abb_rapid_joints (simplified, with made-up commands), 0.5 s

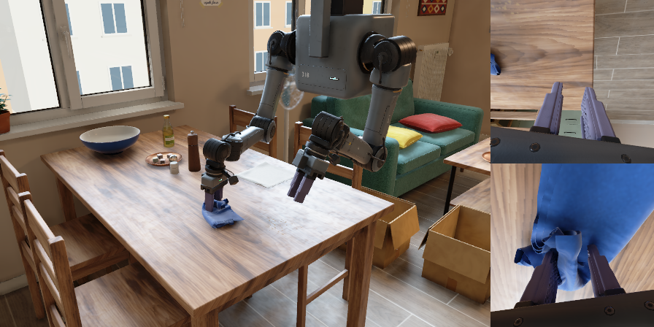R joints 16 1 -28 84 13 -99 83, 496 -108 20, 4 -10 -99, 94 35 0, 39. L joints -3 -8 5 128 12 -100 -34, 449 248 172, 42 -11 -90, 27 96 0, 26. Torso joints 516. Base. Camera 1178 957 658, -57 -74 -36, -79 62 -2
T_ROB_R: MoveAbsJ [16.0,0.8,-28.0,84.3,13.4,-99.0,82.8], v10, fine, tool0;
T_ROB_R: g_MoveTo 39.4;
T_ROB_L: MoveAbsJ [-3.5,-7.6,4.8,128.5,12.2,-100.3,-33.8], v10, fine, tool0;
T_ROB_L: g_MoveTo 26.3;
Set_torso [516.0];
Set_base [0.0,0.0,0.0];

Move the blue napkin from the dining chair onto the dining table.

T_ROB_R: MoveAbsJ [12.7,4.7,-30.0,93.9,14.4,-96.4,83.8], v80, fine, tool0;
T_ROB_R: g_MoveTo 39.6;
T_ROB_L: MoveAbsJ [-3.4,-7.6,4.8,128.4,12.2,-100.3,-33.9], v10, fine, tool0;
